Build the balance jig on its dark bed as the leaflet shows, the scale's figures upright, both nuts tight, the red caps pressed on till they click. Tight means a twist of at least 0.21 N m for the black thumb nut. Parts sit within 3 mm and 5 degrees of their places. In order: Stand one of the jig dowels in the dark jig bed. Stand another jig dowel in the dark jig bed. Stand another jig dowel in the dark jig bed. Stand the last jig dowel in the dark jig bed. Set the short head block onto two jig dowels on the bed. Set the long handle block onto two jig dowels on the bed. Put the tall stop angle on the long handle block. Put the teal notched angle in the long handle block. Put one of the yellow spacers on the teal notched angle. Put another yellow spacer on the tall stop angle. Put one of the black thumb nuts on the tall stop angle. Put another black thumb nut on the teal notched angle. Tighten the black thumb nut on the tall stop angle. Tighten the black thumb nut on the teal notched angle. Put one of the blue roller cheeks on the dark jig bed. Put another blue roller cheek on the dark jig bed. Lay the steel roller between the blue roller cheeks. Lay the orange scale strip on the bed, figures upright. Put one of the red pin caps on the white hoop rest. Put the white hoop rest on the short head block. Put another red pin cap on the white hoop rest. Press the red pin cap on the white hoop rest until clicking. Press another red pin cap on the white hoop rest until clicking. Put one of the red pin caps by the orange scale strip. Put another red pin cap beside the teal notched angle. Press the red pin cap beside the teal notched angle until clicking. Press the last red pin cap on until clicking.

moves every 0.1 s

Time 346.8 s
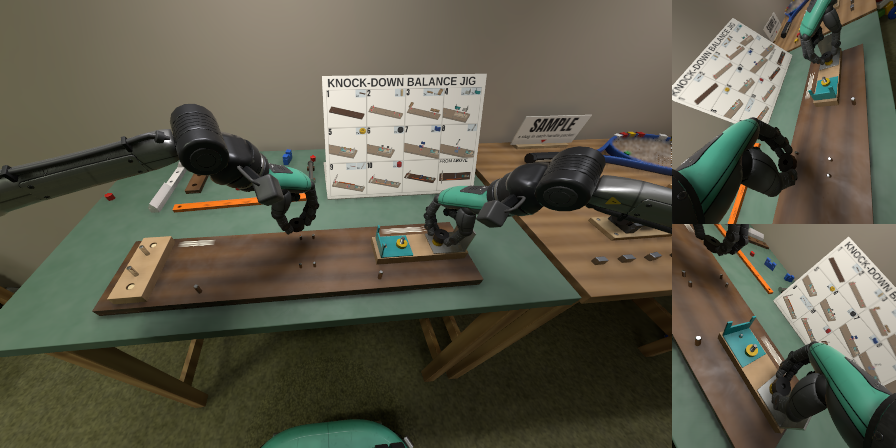C545 R553593330500600501452500588021t515528624i523563625m507566625r490540561l479540555e625539249 L481584329499600500430499429023t516473625i524436625m507434626r490459561l479460556e391541270 E495538

R500500500500531500500t502516496l500500498
R500500500500533500500m499491497r500501497l500501498
R500499500500533500500m500492497l500501498e494503519
R500499500500533500500t502514496i499493498
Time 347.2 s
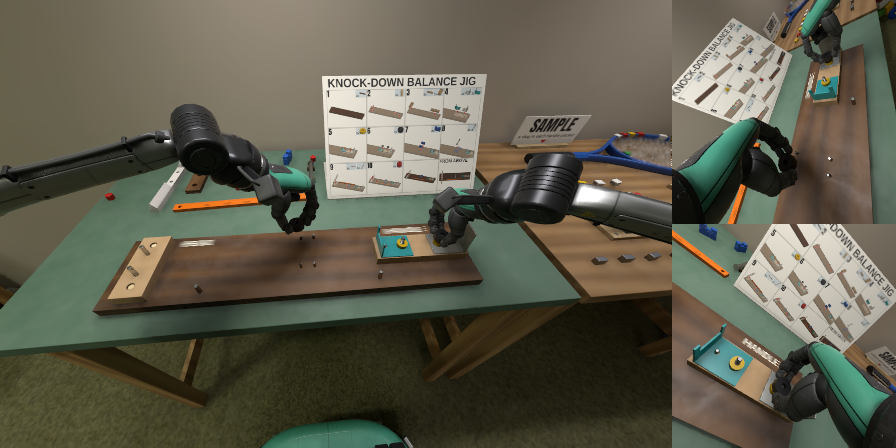C545 R553593330500600500496500600021t515528624i523563625m506566625r490541557l479541552e623541255 L481584329499600500430499429023t516473625i524436625m507434626r490459561l479460556e391541270 E495538

R500499500500533500500t502513496i499494498m500493497r499501499l500501499
R500499500500533500500t502512497m500493498
R500499500500533500500t502511497i499495499m500494498r500502499
R500499500500529500500
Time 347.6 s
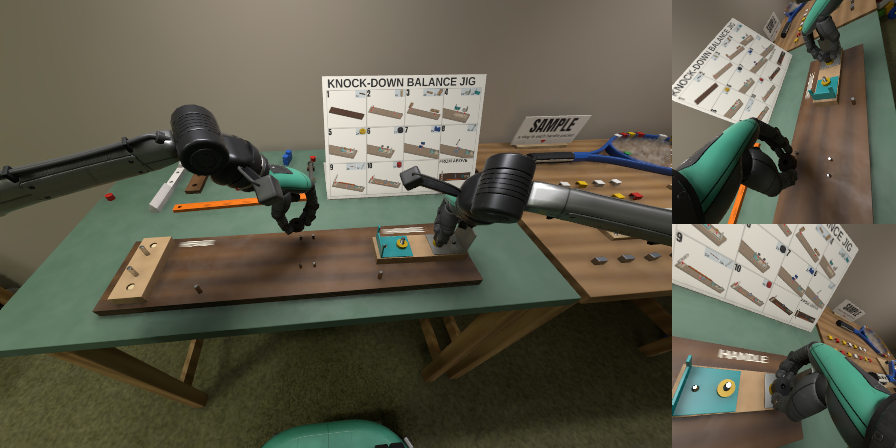C545 R553593330500600501543499590022t515528624i523563625m506566625r490542556l478542551e618544266 L481585329499600500430499429023t516473625i524436625m507434626r490459561l479460556e391541270 E495538

R500499500500524500500t501511497
R500499499499514500500
Rt501510497
Rt501510498
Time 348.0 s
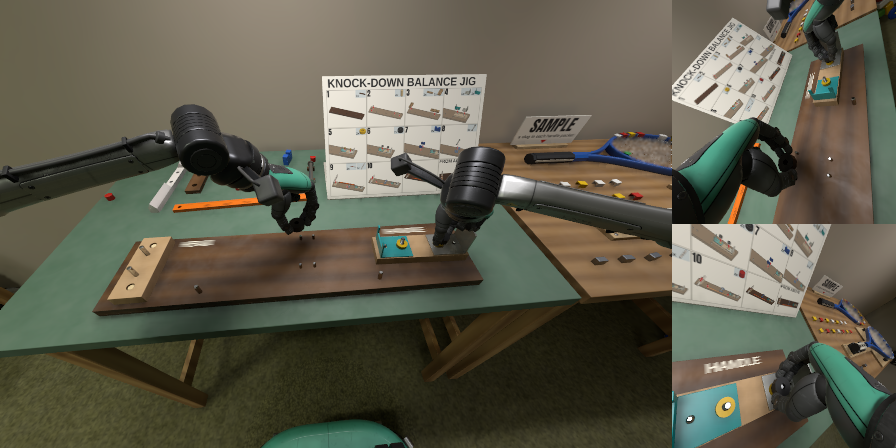C545 R553593330500600500562500578022t515528624i523563625m506566625r490543556l478542551e614545271 L481585329499600500430499429023t516473625i524436625m507434626r490459561l479460556e391541270 E495538

Ri499496499m500495498
hold
hold
Rt501509498
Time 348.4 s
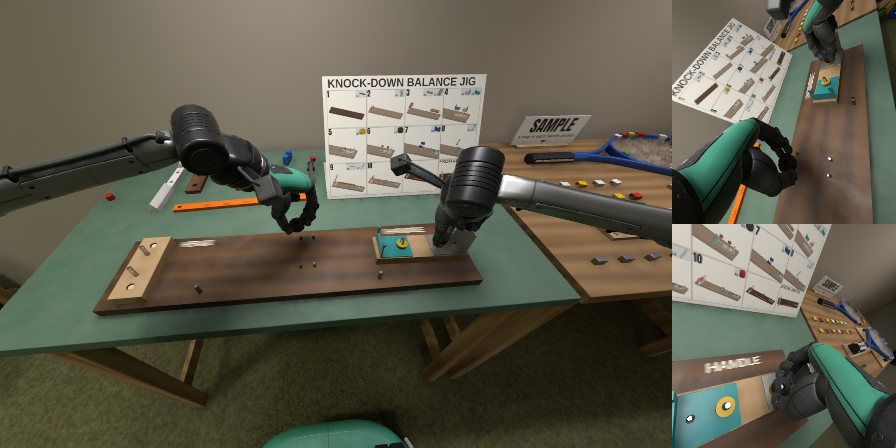C545 R553593330500600500562500578022t515528624i523563625m507566625r490543556l478542551e614545272 L481585329500600500430499429023t516473625i524436625m507434626r490459561l479460556e391541270 E495538

Rt501508498i500496499
Rt501507498
Rm499495499
Ri499497499m499496499
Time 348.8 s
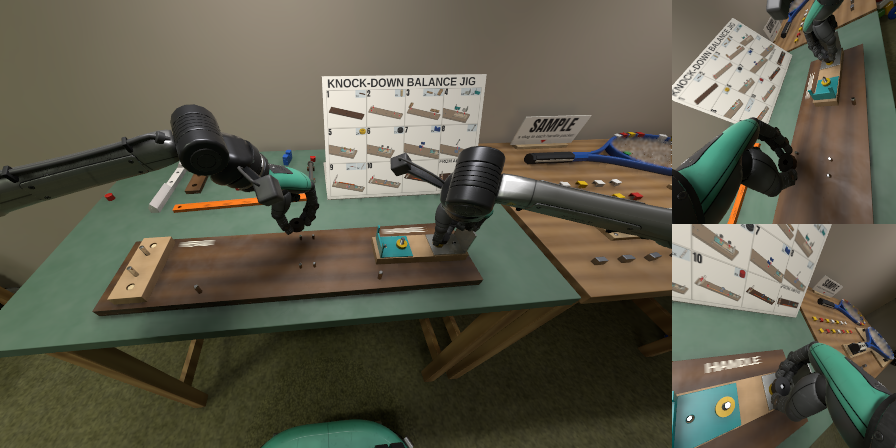C545 R553593330500600500562500579022t515527624i524563625m507566625r490543556l478542551e614545272 L481585329499600500430499429023t516473625i524436625m507434626r490459561l479460556e391541270 E495538

Ri499496499m499495498
Rt501508498m500495498
Rt500504499i500498499m500497499
Rt501500500i501500500m500500501
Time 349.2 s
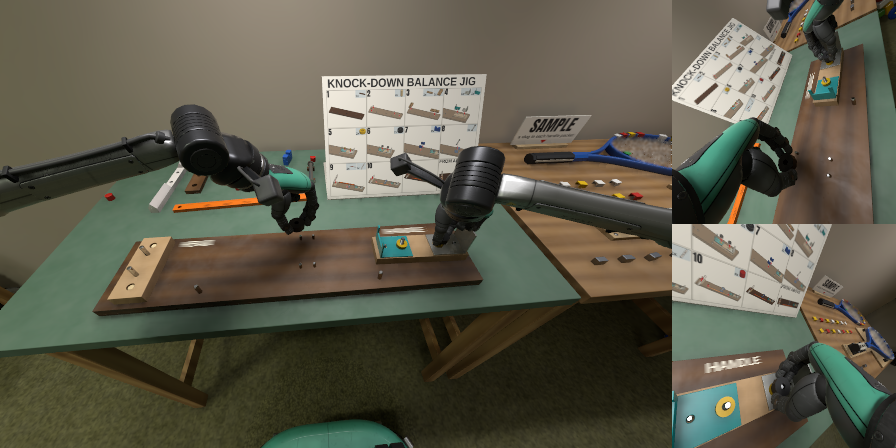C545 R553593330500600500562500579022t515527624i524563625m506566625r490543556l478542551e614545272 L481585329499600500430499429023t516473625i524436625m507434626r490459561l479460556e391541270 E495538

Rt500499500i500501500m500501500
Rt500498500i500502500m500502500
Rt500498500i499502500m500502500
Rt500497500i500503500m500503500
Rt500497500i500504500m500504500
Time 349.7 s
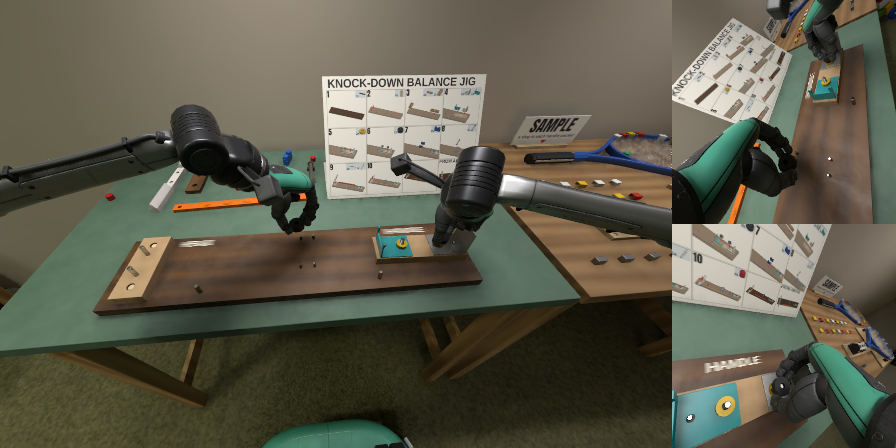C545 R553593330500600500562500579027t515525624i524566625m506569625r490543556l478542551e614545272 L481585329499600500430499429023t516473625i524436625m507434626r490459561l479460556e391541270 E495538

Ri500505500m500503500r500499502l500499501
Ri500504500r500497503l500499504
Rt500499500r500498506l500499503
R500500500500494500500r500499504l501499506
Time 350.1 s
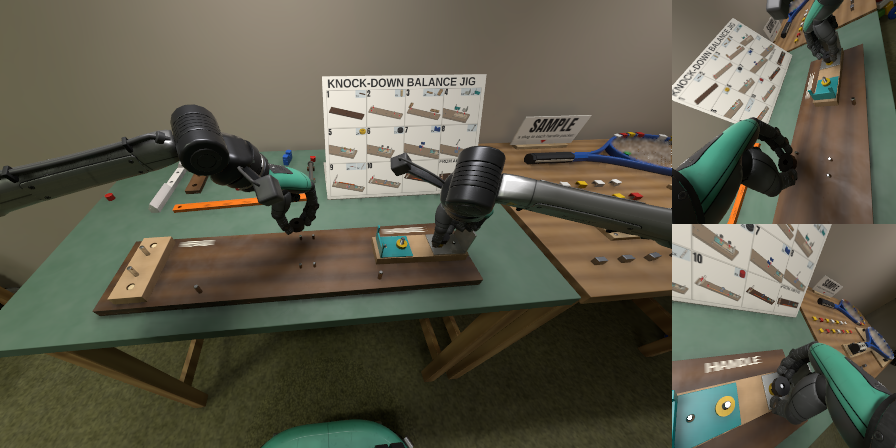C545 R553593330500600500562500578034t515523624i524571625m506572625r490540559l478540554e614545272 L481585329499600500430499429023t516473625i524436625m507434626r490459561l479460556e391541270 E495538

R500500500500483500500
R500500499500472500500r500500502
R500500499500465500500l500500502
R500499499501461500500r500500502
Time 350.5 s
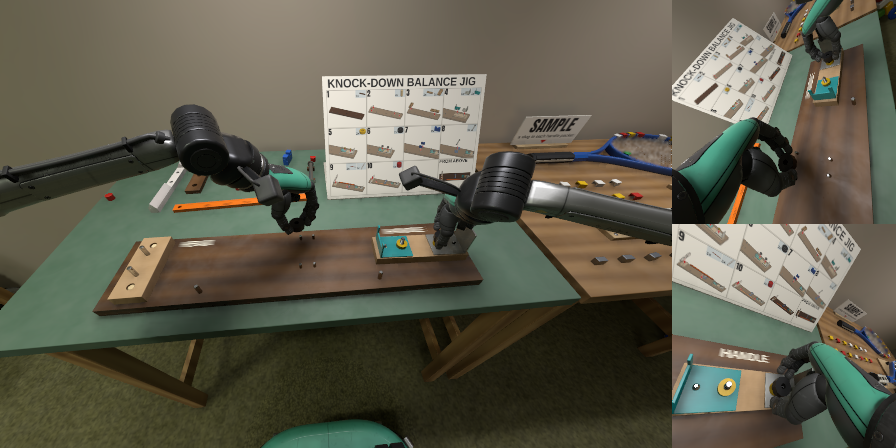C545 R553593330500600500531500595034t515522624i524572625m506572625r490540563l479540558e620543263 L481585329500600500430499429023t516473625i524436625m507434626r490459561l479460556e391541270 E495538

R500499499501459500500r500500502l500499501
R500499500500459500500
R500499500500459501500r500500502
R500499500500462501500
